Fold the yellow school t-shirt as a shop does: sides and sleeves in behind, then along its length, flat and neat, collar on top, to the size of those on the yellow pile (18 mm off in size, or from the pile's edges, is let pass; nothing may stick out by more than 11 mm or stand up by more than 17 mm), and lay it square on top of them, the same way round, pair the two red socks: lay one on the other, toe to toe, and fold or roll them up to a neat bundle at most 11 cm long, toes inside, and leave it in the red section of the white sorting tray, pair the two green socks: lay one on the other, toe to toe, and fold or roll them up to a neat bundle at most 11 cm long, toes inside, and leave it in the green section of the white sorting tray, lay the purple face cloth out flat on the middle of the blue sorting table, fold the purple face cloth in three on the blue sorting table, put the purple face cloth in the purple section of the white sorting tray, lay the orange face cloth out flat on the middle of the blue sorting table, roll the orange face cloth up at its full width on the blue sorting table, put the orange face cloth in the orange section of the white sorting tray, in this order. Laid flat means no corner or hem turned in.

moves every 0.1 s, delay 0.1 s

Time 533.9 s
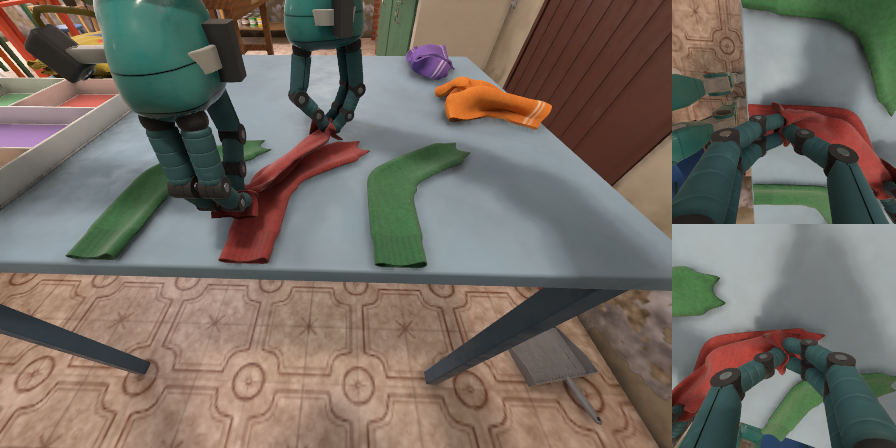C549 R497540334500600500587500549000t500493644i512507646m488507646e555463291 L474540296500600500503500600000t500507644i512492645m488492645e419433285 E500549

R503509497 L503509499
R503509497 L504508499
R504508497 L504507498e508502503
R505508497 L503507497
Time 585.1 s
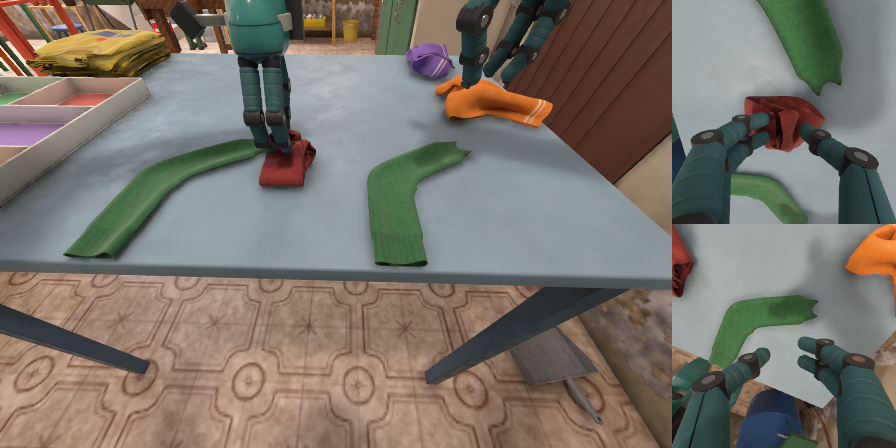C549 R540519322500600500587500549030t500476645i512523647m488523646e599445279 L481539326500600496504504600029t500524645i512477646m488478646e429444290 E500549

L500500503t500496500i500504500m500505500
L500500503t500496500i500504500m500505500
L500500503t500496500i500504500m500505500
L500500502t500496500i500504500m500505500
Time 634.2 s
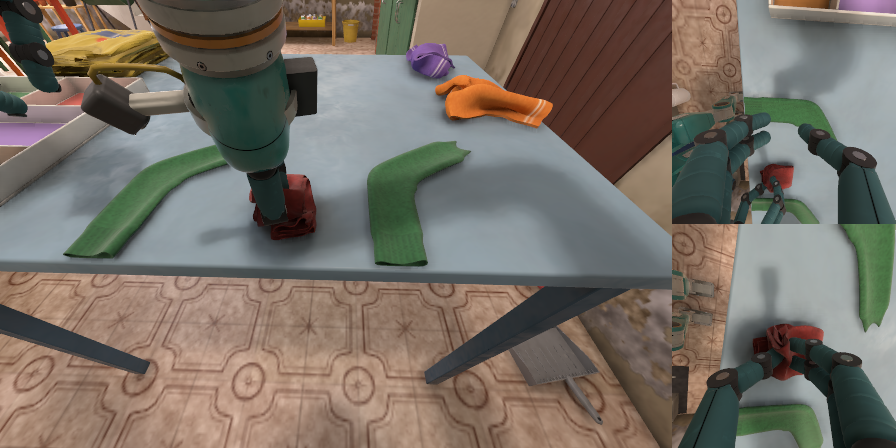C549 R483542298492596528473471592003t500491644i512512646m488511646e554453291 L432518306500600501503499600030t500524646i512477647m488478647e385423259 E500549

R502500498
R502501498
R502501498
R502501498
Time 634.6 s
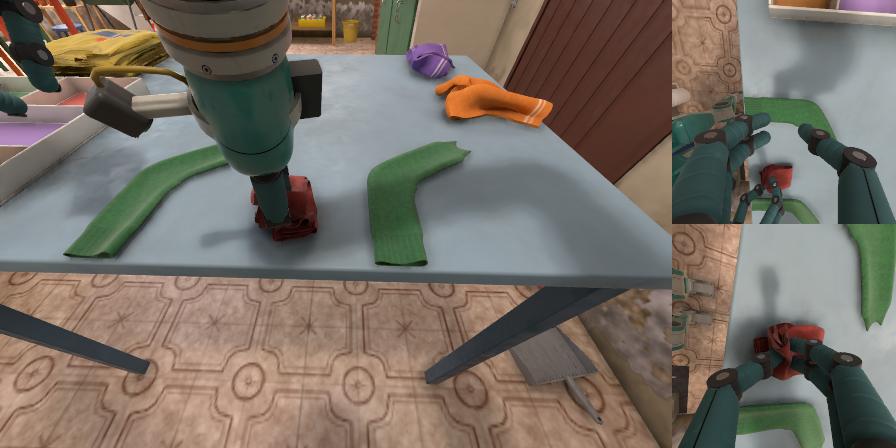C549 R484542297492596528473471592003t500491644i512512646m488511646e555453292 L432518306500600501503499600030t500524646i512477647m488478647e385423259 E500549

R502501498
R502501498
R503500498
hold
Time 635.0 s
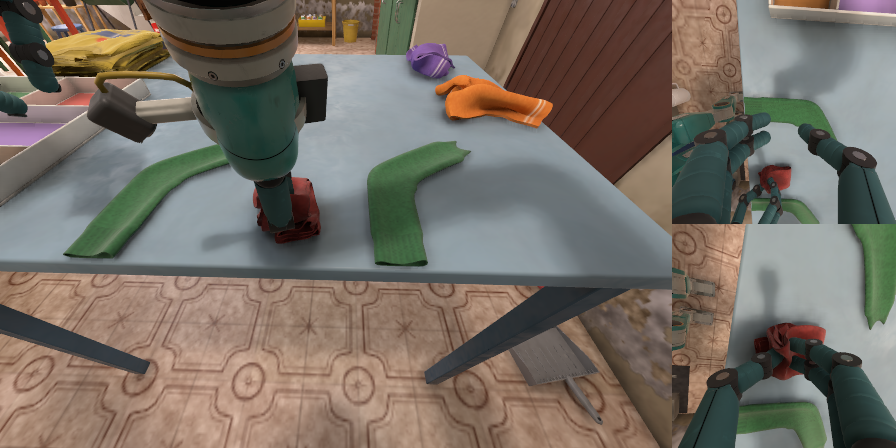C549 R485542296492596528473471592003t500491644i512512646m488511646e556453292 L432518306500600501503499600030t500524646i512477647m488478647e385423259 E500549

R501500499
R500500499
hold
hold
R500500499497499499500t500503499
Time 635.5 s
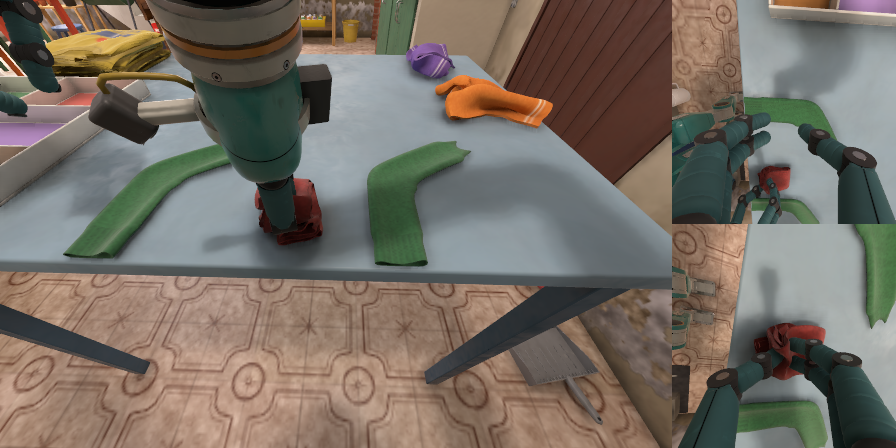C549 R485542296492596528473471592003t500491644i512512646m488511646e556453292 L432518306500600501503499600030t500524646i512477647m488478647e385423259 E500549

R501500497494499498500t500498500i500501500m500500499
R501500497492499498500t500492502i500505501m500505501
R500500497491500497500t500492502
R500499497490500497500t500489501i500508501m500509501
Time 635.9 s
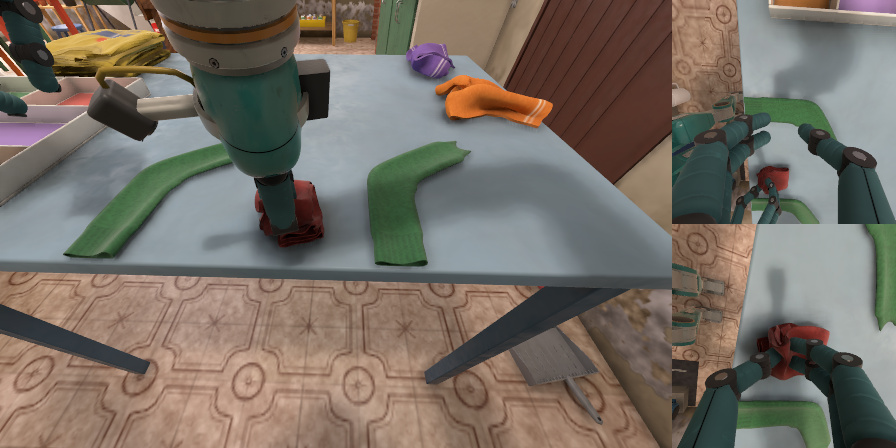C549 R485542295494598519471480594010t500486645i512514646m488514646e556453292 L432518306500600501503499600030t500524646i512477647m488478647e385423259 E500549

R500499497489500497500t500495500i500504500m500505500
R501499498489500497500t500495500i500504500m500505500
R500498498490500497500i500503500m500503500
R501499498492500497500
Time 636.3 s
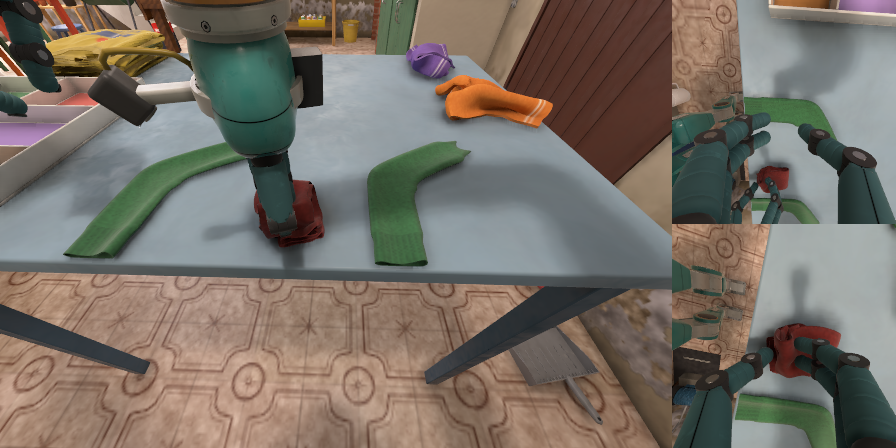C549 R486542293499600503471496596024t500479645i512520646m488520647e556455292 L432518306500600501503499600030t500524646i512477647m488478647e385423259 E500549

R501499498493500497500
R501498499
R500496500498500500500t500498500i500502500m500501500
R501492501500500500500
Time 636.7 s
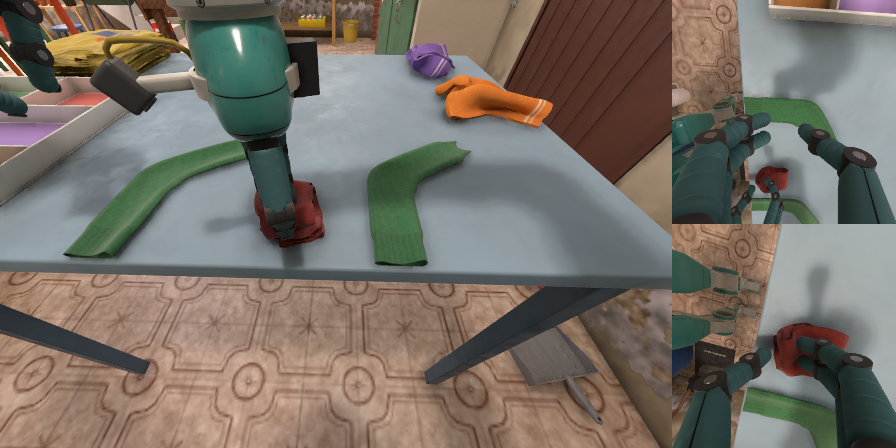C549 R486541292502600495471505596027t500477646i512522647m488522647e555456292 L432518306500600501503499600030t500524646i512477647m488478647e385423259 E500549

R501489501t500496500i500504500m500503500
R499486500502500500500t500493500i500507500m500508500
R498485500502500501500t500497500i500503500m500504500
R498486501503500501500t500491500i500510500m500510500
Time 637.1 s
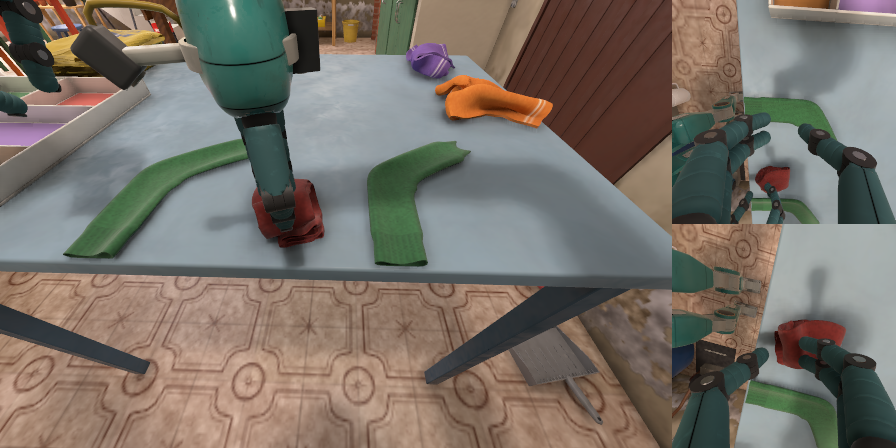C549 R486536292501600497471504596038t500472646i512527647m488527647e556452291 L432518306500600501503499600030t500524646i512477647m488478647e385423259 E500549

R499489503503500501500t500497500i500503500m500503500
R498491506t500489500i500511500m500510500
R498494508501500500500t500497500i500503500m500503500
R498497509t500490500i500510500m500510500
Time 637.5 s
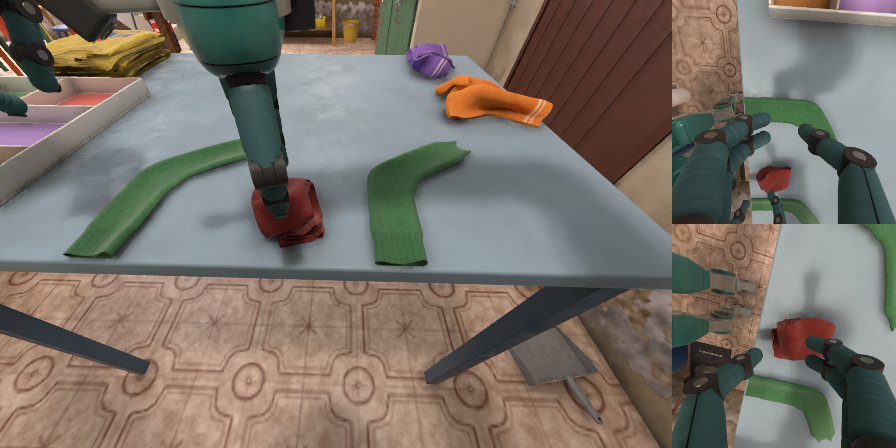C549 R485531294500600500471500596053t500464646i512534647m488534647e556450291 L432518306500600501503499600030t500524646i512477647m488478647e385423259 E500549

R498499509t500485500i500516500m500516500
R499500506t500478500i500522500m500522500
Rm500517499
Rt500491499
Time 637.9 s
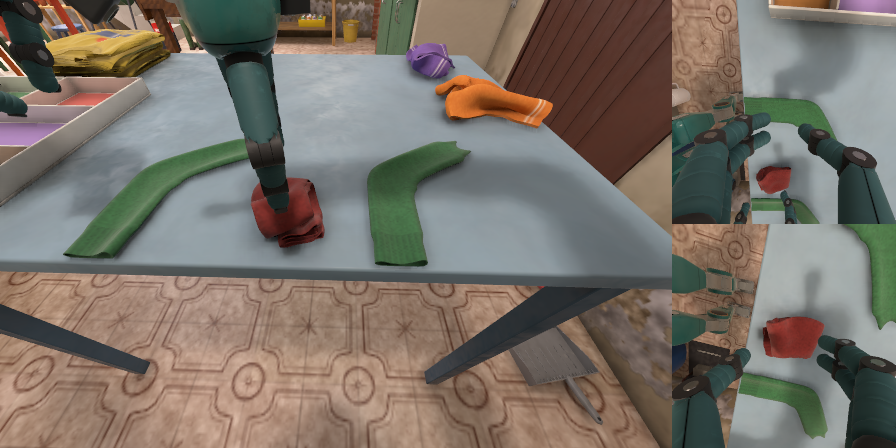C549 R485531297500600500471500596089t500446646i512552647m488552648e556450291 L432518306500600501503499600030t500524646i512477647m488478647e385423259 E500549

hold
hold
hold
R500502502500501500500t500498500i500501500m500501500
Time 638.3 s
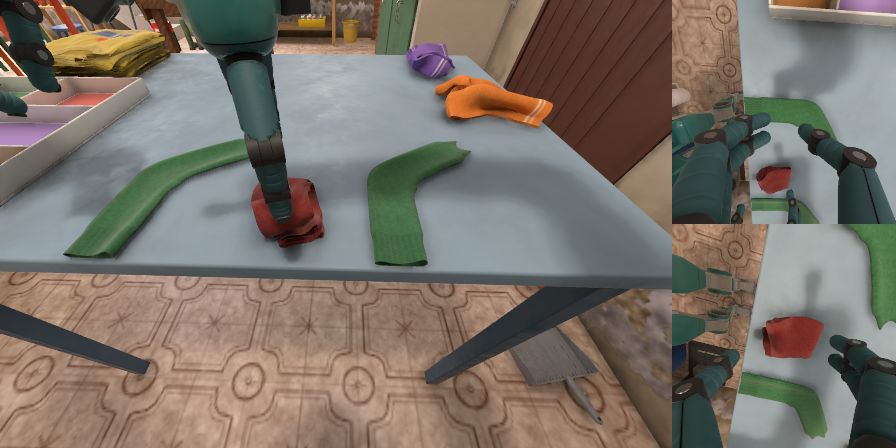C549 R485531297500600500471500596099t500441645i512558647m488558646e556450291 L432518306500600501503499600030t500524646i512477647m488478647e385423259 E500549

R501505503500502500500
R502509504500503501500t500499500
R503511505500503501500
R503511506500504500500
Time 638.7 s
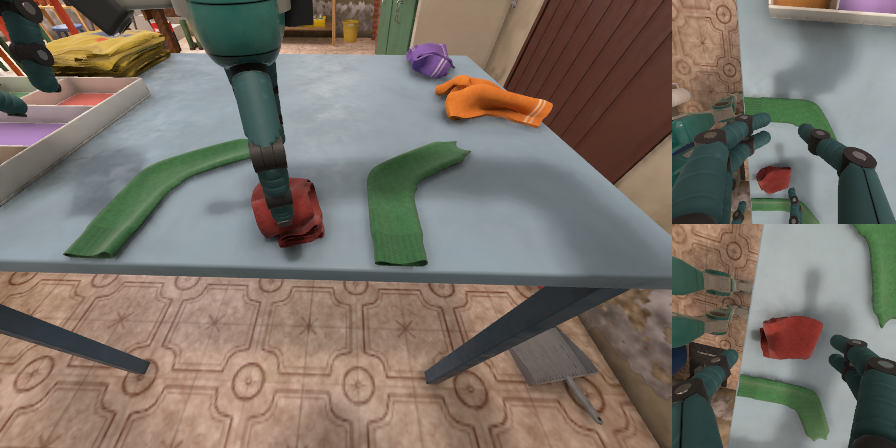C549 R485534299500600500474500597102t500440645i512559647m488559646e556452291 L432518306500600501503499600030t500524646i512477647m488478647e385423259 E500549

R501511506500504500500
R500511503500503500500
R500510501500502500500
R500510500
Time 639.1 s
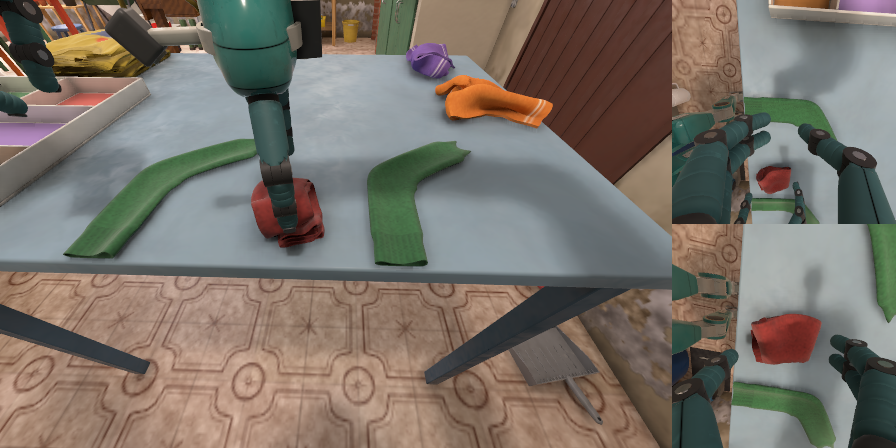C549 R486538300500600500479500598102t500440645i512559647m488559646e556455292 L432518306500600501503499600030t500524646i512477647m488478647e385423259 E500549

R500511500
R500512499e497503500
R500511499
R500510500
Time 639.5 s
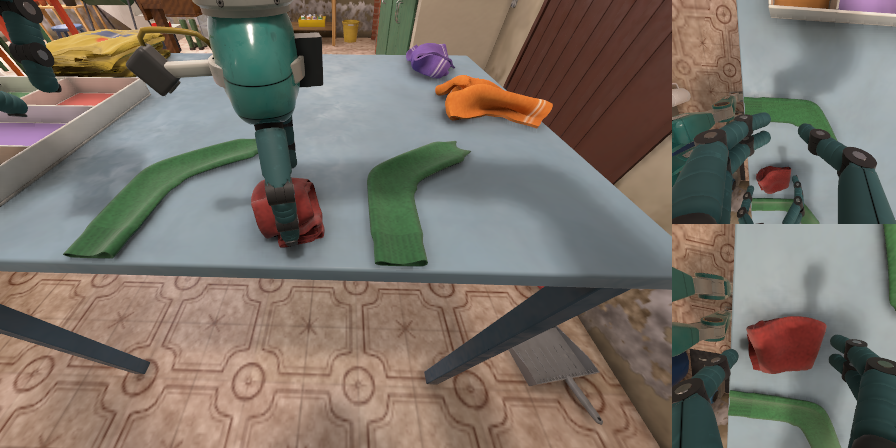C549 R486543300500600500479500598102t500440645i512559647m488559646e555457292 L432518306500600501503499600030t500524646i512477647m488478647e385423259 E500549

R500510501
R500507501
R500504501
R500502500
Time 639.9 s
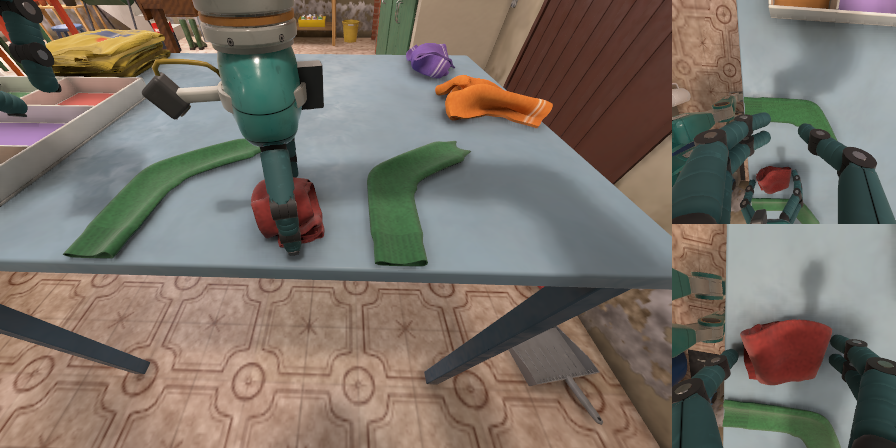C549 R486546301500600500479500598102t500440645i512559647m488559646e554459292 L432518306500600501503499600030t500524646i512477647m488478647e385423259 E500549

hold
hold
hold
R500501500
hold
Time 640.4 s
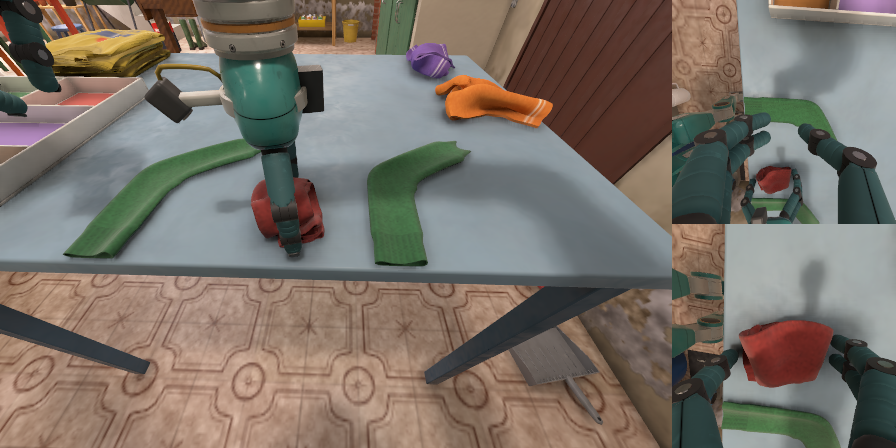C549 R486547300500600500479500598102t500440645i512559647m488559646e554459292 L432518306500600501503499600030t500524646i512477647m488478647e385423259 E500549

hold
R500501500
hold
hold
hold
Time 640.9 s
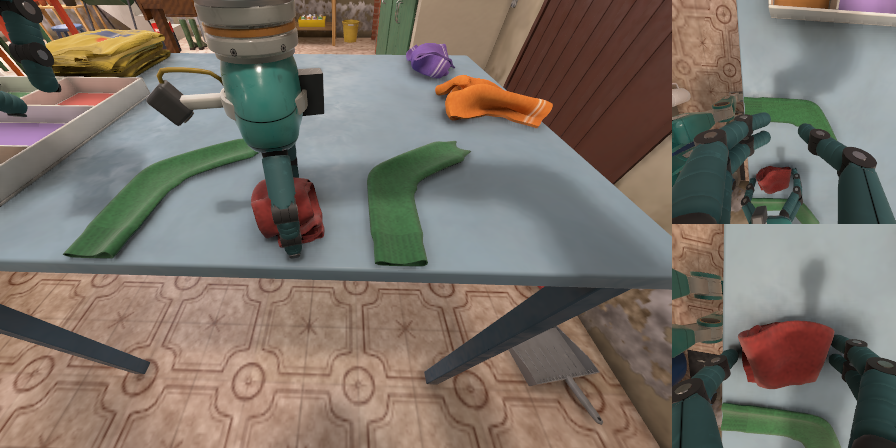C549 R486547300500600500479500598101t500440645i512559647m488559646e554459292 L432518306500600501503499600030t500524646i512477647m488478647e385423259 E500549

Rt500503501m500498501
Rt500506501i500497500m500496501
Rt500502500i500500499m500499500
Rt500504500i500498500m500497500
Ri500498500
Rt500499500m500499500
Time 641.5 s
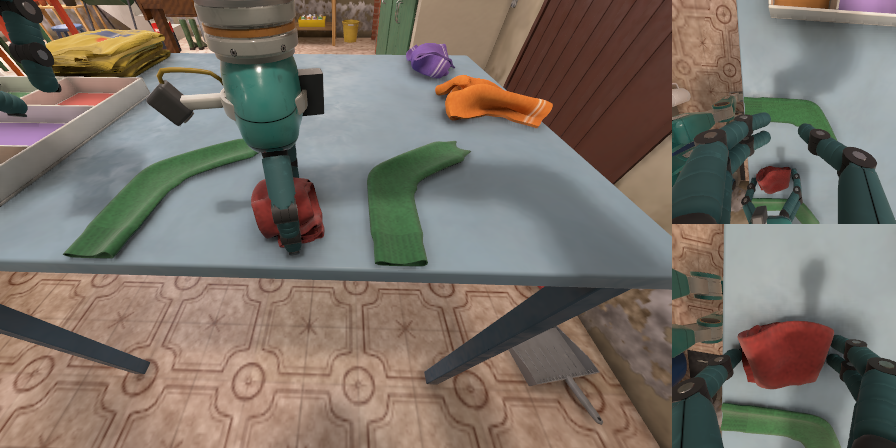C549 R486547300500600500479500598093t500446646i512556647m488555647e554459292 L432518306500600501503499600030t500524646i512477647m488478647e385423259 E500549

Rt500502500i500496500m500498500
Rt500499500i500499500m500500499
Rt500504500i500497500m500497500
Rt500500499i500499500m500499500
Rt500499500
Rt500498500
Rt500501500i500499500m500499500
Rt500505500i500496500m500496500
Rt500503500i500498500m500498500
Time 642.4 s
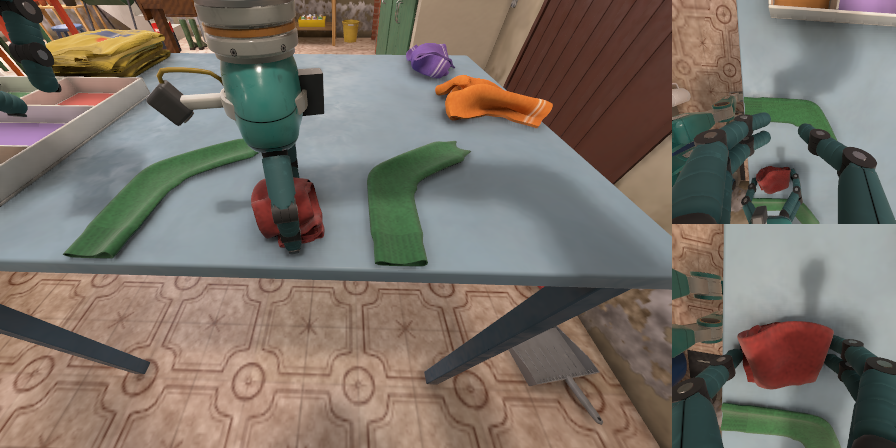C549 R486547300500600500479500598088t500447646i512552647m488552647e554459292 L432518306500600501503499600030t500524646i512477647m488478647e385423259 E500549

Rt500503500i500498500m500498500
Rt500504500i500497500m500497500
hold
Rt500503500i500497500m500497500
Rt500503500i500497500m500497500
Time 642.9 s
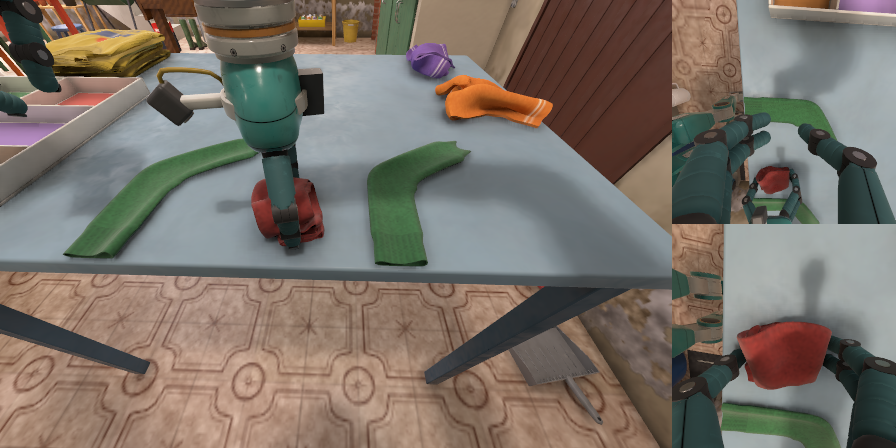C549 R486547300500600500479500598080t500452646i512549647m488548647e554459292 L432518306500600501503499600030t500524646i512477647m488478647e385423259 E500549

Rt500503500i500497500m500497500
Rt500503500i500497500m500497500
Rt500503500i500497500m500497500
Rt500503500i500497500m500497500
Rt500503500i500497500m500497500
Rt500504500i500495500m500496500
Rt500504500m500496500
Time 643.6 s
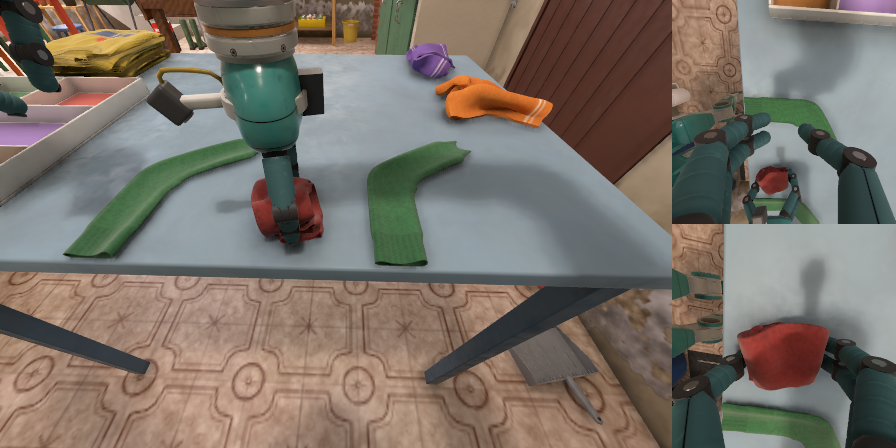C549 R486547300500600500479500598070t500457646i512544647m488543647e554459292 L432518306500600501503499600030t500524646i512477647m488478647e385423259 E500549

Rt500504500i500495500m500496500
Rt500504500i500496500m500496500
Rt500504500i500496500m500496500
Rt500504500i500496500m500496500
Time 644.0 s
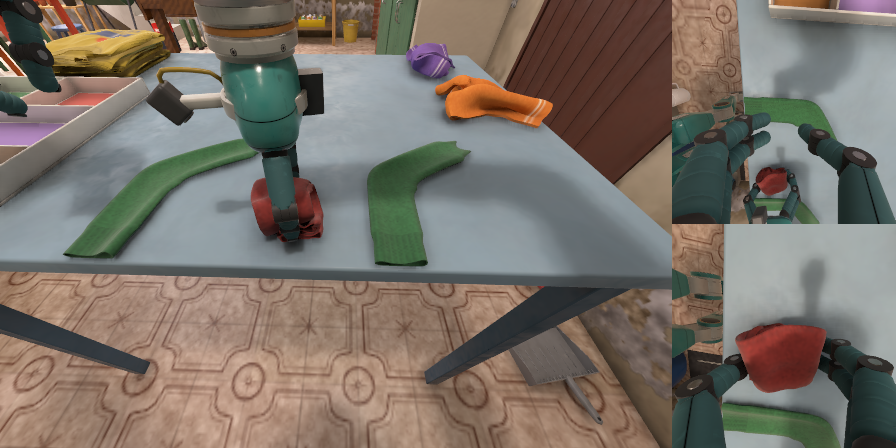C549 R486547300500600500479500598059t500462646i512539647m488538647e554459292 L432518306500600501503499600030t500524646i512477647m488478647e385423259 E500549

Rt500504500i500496500m500496500
Ri500496500m500496500
Rt500503500
Ri500497500
Rm500498500
hold
R500499500i500498500
R500497500
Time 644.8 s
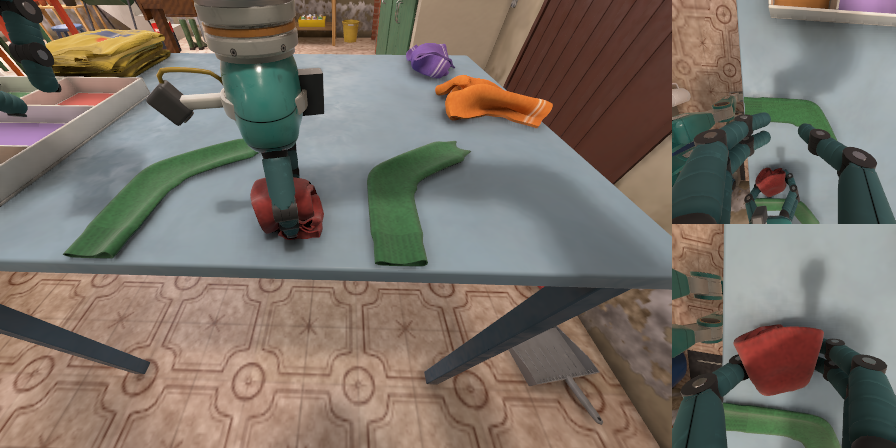C549 R486547300500600500479500598050t500466646i512533647m488533647e554459292 L432518306500600501503499600030t500524646i512477647m488478647e385423259 E500549

R500494500
R500492500t500501500m500499500
R500490499
R500488499
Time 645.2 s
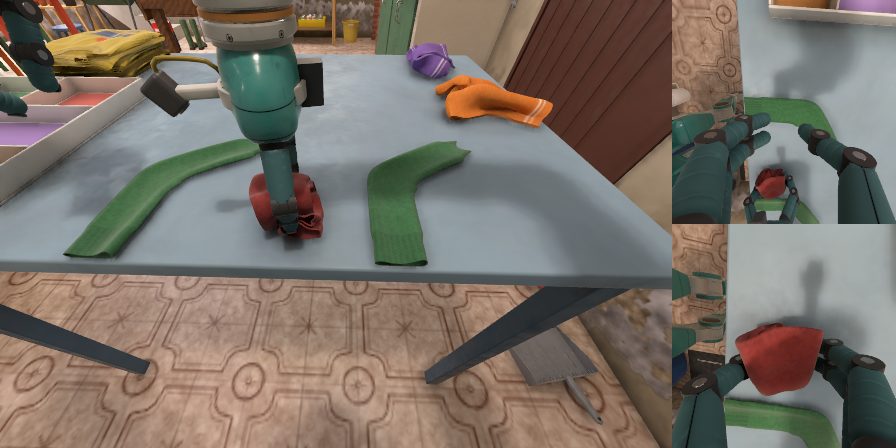C549 R486545300500600500479500598048t500467646i512532647m488532647e555457292 L432518306500600501503499600030t500524646i512477647m488478647e385423259 E500549

R500487500t500501500i500499500m500499500
R500487500
R500488500
R500490500t500501500m500499500
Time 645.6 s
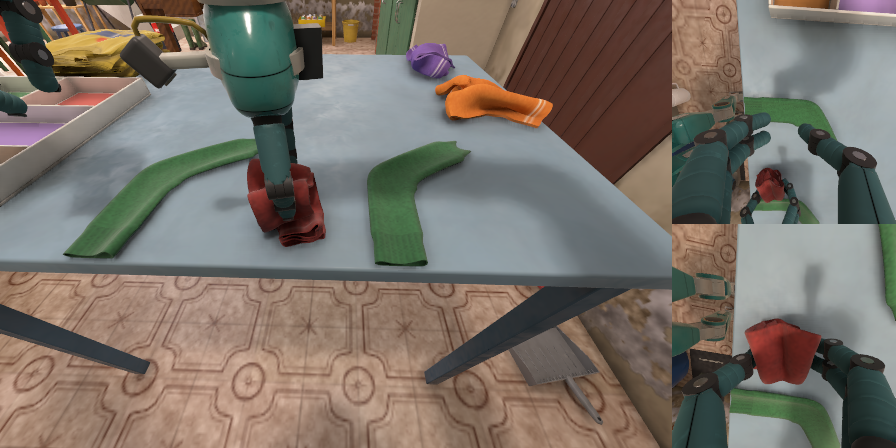C549 R486539300500600500479500598047t500468646i512532647m488532647e556454292 L432518306500600501503499600030t500524646i512477647m488478647e385423259 E500549

R500494500i500499500
hold
Rt500494500i500506500m500506500
Ri500506500
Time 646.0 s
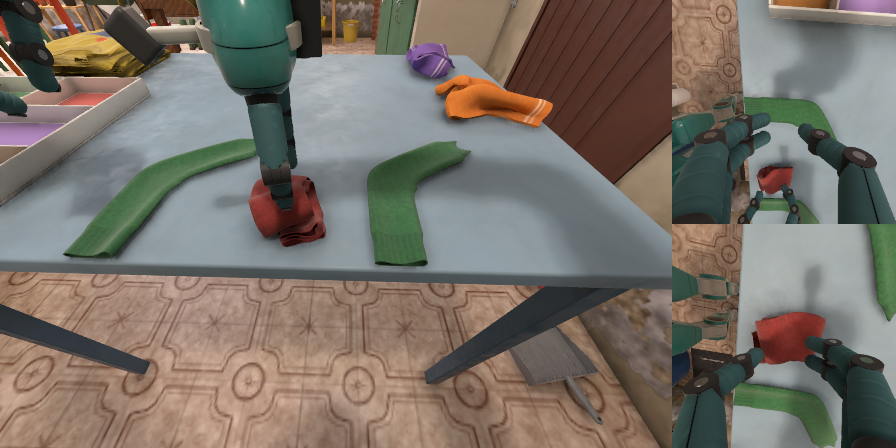C549 R486537300500600500479500598046t500468646i512531647m488531647e556453292 L432518306500600501503499600030t500524646i512477647m488478647e385423259 E500549

hold
hold
hold
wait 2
R500500497501500500500t500502500i500498500m500498500
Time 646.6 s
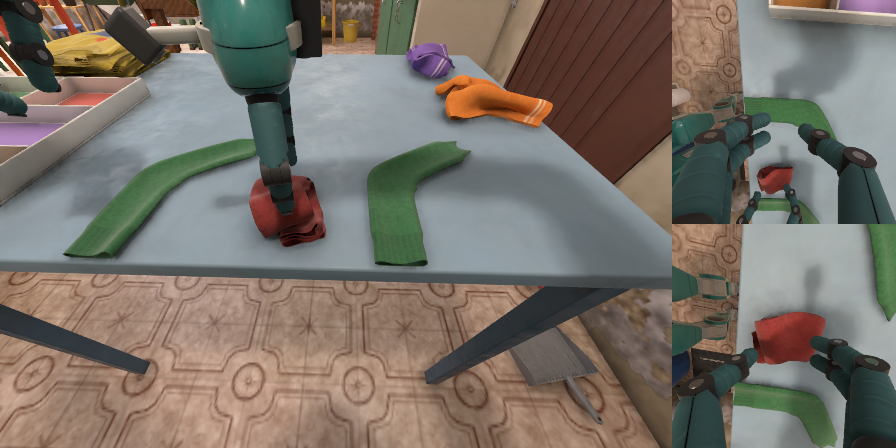C549 R486537300500600500479500598057t500462646i512537647m488537647e556453292 L432518306500600501503499600030t500524646i512477647m488478647e385423259 E500549

R501500495503499501500t500510500i500490500m500490500
R502501492505499501500t500503500i500498500m500498500
R503502489505499501500t500505499i500496499m500496499
R503502488506498501500t500505500i500494500m500494500
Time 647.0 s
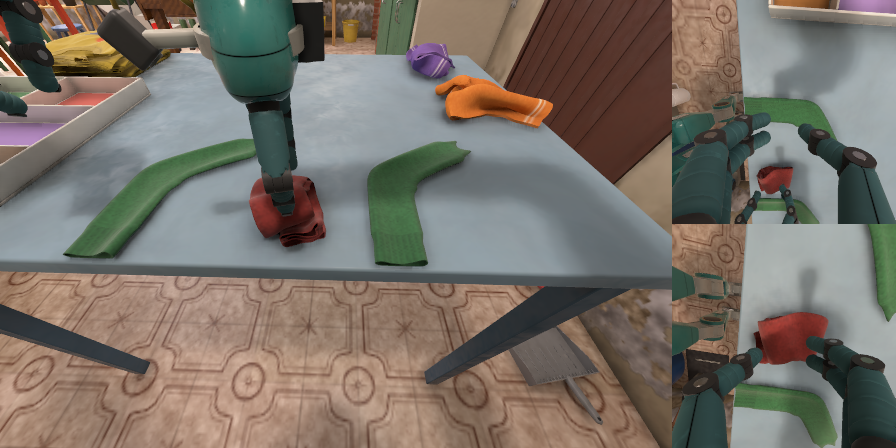C549 R486537298499600505478495597047t500468646i512532647m488532647e557452291 L432518306500600501503499600030t500524646i512477647m488478647e385423259 E500549

R503501489506498502500i500495500m500495500
R502501490506498502500i500495500m500495500
R503501491506499501500t500503499
R502501493506499501500t500505499i500496499m500496499
